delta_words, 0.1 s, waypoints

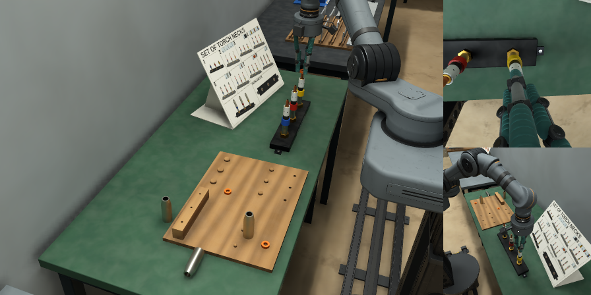R 297 710 1501, 0 100 0, -36 0 93, 20. Base. Camera 892, 0 58 82, 100 0 0

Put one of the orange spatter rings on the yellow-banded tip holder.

R down 4 away 1 tipaway 0 close 20 B500501500
